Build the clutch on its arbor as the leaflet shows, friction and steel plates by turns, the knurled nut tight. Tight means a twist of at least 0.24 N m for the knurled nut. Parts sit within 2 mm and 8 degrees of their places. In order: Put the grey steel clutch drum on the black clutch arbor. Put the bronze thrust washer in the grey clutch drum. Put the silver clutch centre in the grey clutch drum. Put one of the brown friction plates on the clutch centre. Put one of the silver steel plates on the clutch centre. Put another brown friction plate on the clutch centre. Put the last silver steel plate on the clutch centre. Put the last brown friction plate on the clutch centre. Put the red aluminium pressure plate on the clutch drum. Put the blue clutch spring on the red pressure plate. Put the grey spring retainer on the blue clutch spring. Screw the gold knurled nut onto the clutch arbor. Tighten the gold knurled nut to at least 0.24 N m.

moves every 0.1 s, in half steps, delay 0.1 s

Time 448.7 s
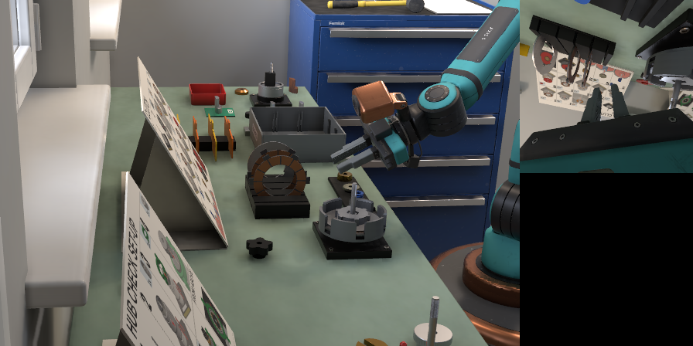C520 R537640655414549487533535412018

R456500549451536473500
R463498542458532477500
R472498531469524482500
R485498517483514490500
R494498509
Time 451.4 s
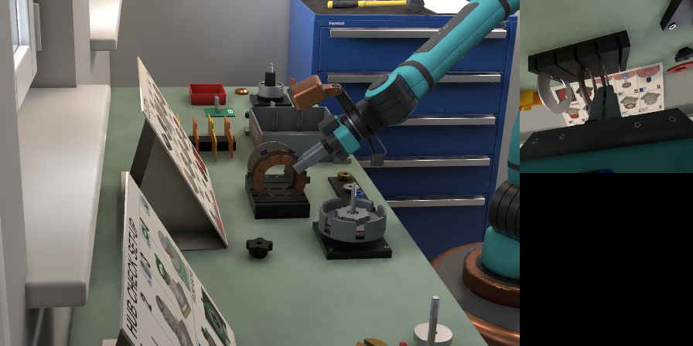C520 R520645662421561489514500401003

R515424487515494504500
R530434470531486510500
R545454453549480515500
R555476442561474519500
R559484437567472520500
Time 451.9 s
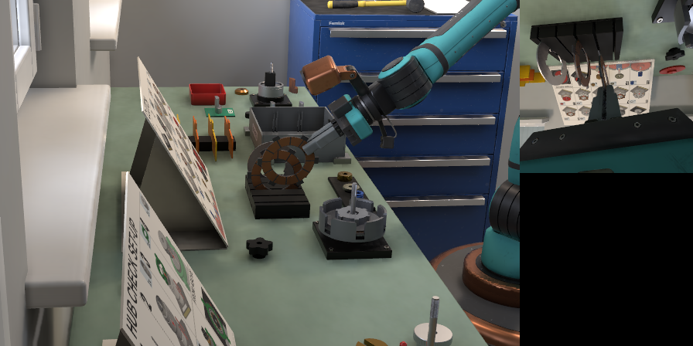C520 R527634656418557495522525406003

R559484434567472520500
R561484433567472520500
R561482433567472520500
R561482433567472520500
R560482431567472520500
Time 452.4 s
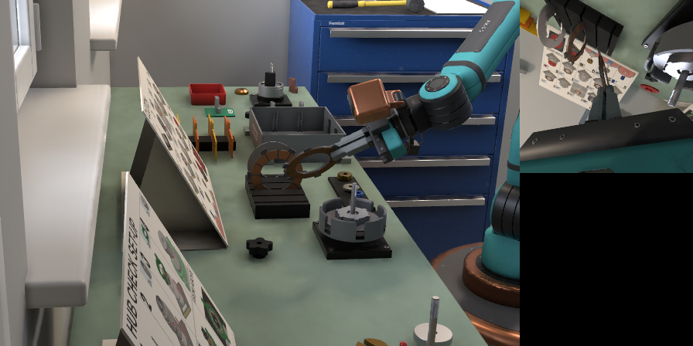C520 R539631642411545503532569435003

R560484431567472520500
R560484431567472520500
R560486431567472520500
R557500435563474518500
R552520441557476517500
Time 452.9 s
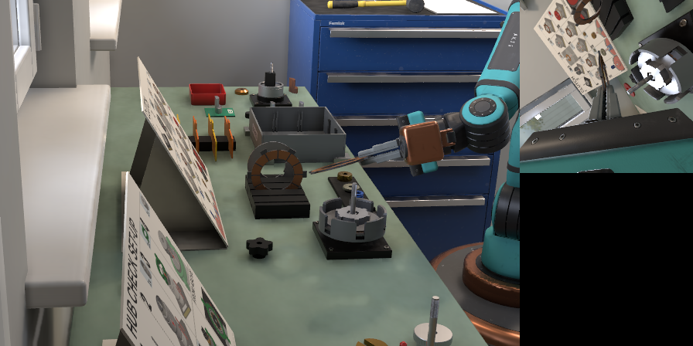C520 R551629628405530502529594481003

R537548458539482512500
R522568476522490507500
R509572492
R504560499
R502536503
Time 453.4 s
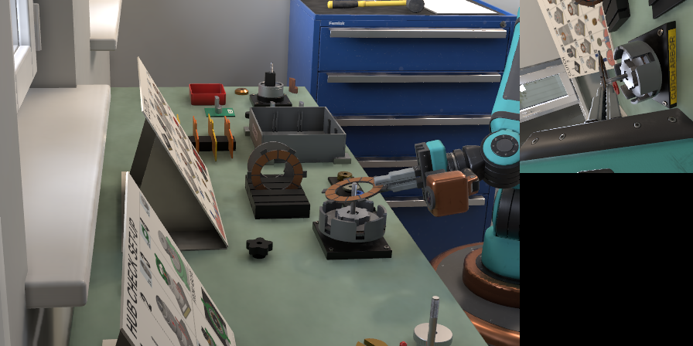C520 R555641622403524500524597500003

R502516503
hold
hold
hold
R502502499501500502500
R502510499501498502500
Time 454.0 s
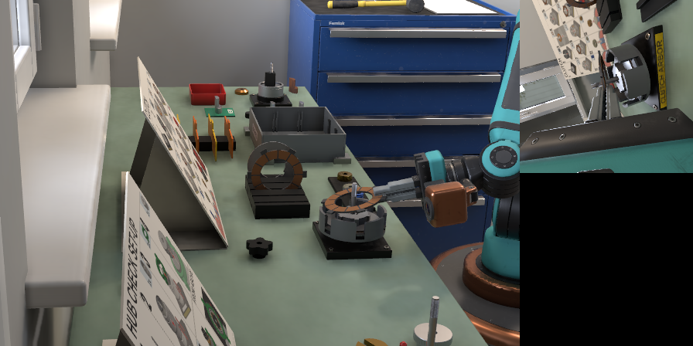C520 R555644622403525500525597500003

R500516500
R501518502
R501518502
R501516502
hold
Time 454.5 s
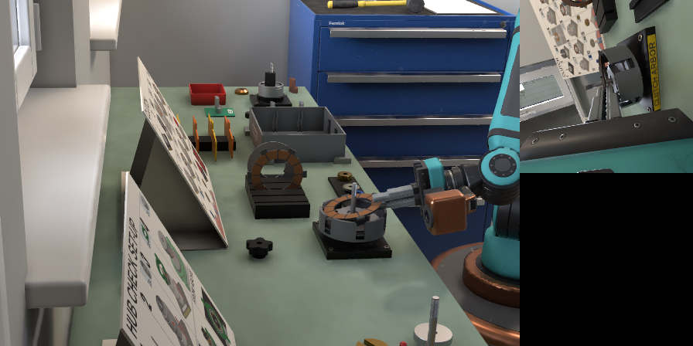C520 R555648622403524499524597501003

hold
hold
hold
R501498502500500500510
R501498502500500500505
hold
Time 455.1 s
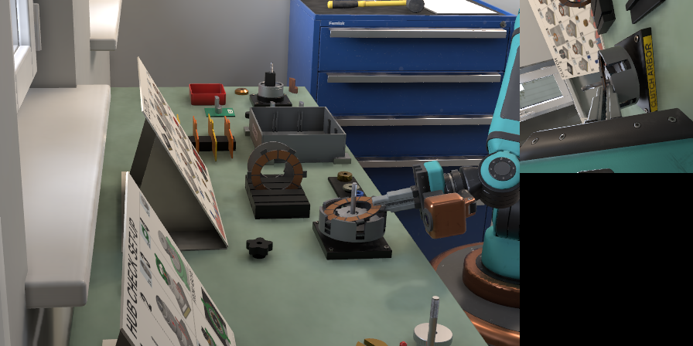C520 R555648622403524499524597501012

hold
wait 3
R517494500
R531490503498500501500
R544484511494502499500
R544480526486504497500
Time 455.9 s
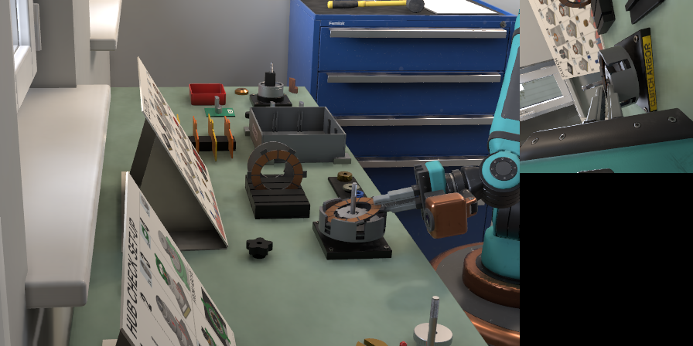C520 R557648622403524499524597500006

R515478555471510493500
R481478583454516490511
R452478607441522484500
R439476618434524484500
R439476621433526482500
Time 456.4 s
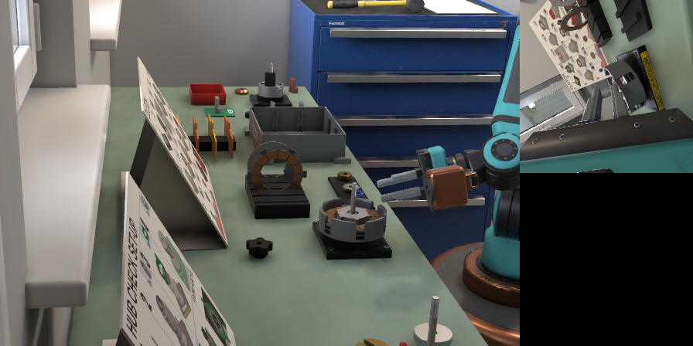C520 R556644636405531501529592473017

R439476621431526484500
R439476621431526484500
R437476622431526484500
R437474622431524484500
R437476622433524482500
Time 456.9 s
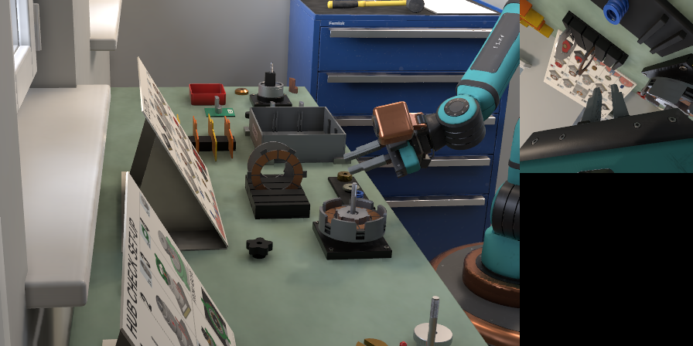C520 R543640660410543500530563428017

R438478619434524484500
R440484615434526484500
R445502604435524486500
R452520590441522487500
R465532567454518490500
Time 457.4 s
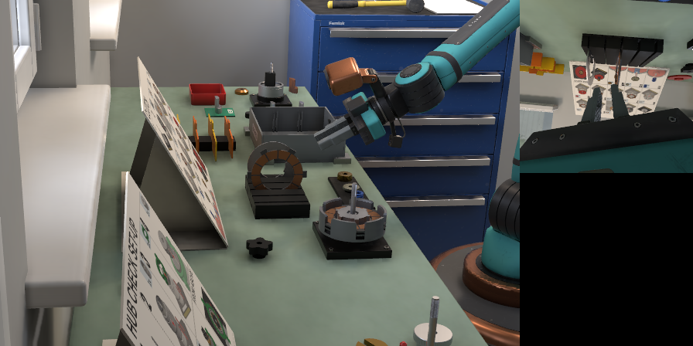C520 R530638683415552492520519404017

R477532544468514492500
R490520524
hold
hold
R501498502500500500500
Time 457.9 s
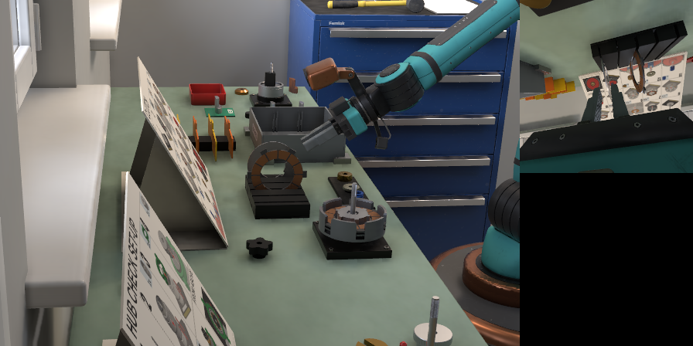C520 R526643691416554489514500401017

hold
hold
hold
R489506498
R478514496
R465520495
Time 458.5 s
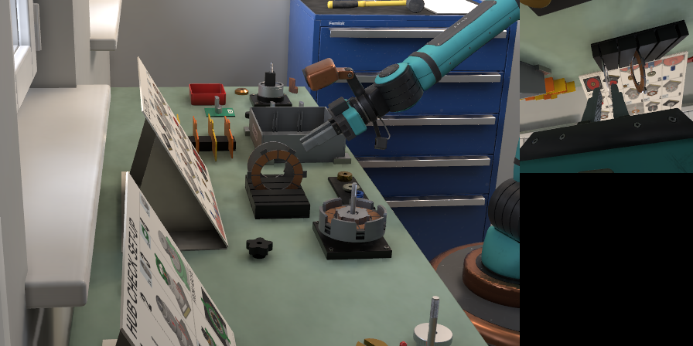C520 R524644690417554489514500401017

R463522496
R466520496
R473516496
R483510497
hold
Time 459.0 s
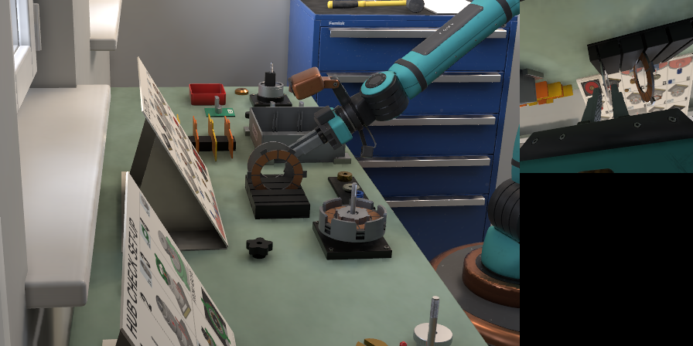C520 R518648689417554489514500401017

hold
hold
hold
R501498502500500500482
hold
hold
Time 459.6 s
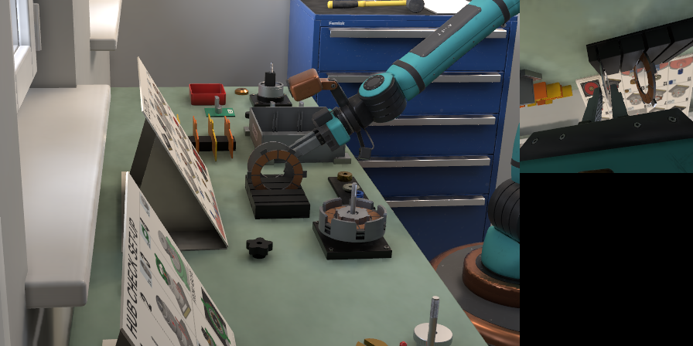C520 R517649689417554489514500401002

hold
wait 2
R501482502
R503462501
R503430498504498502500
R507406493509494506500
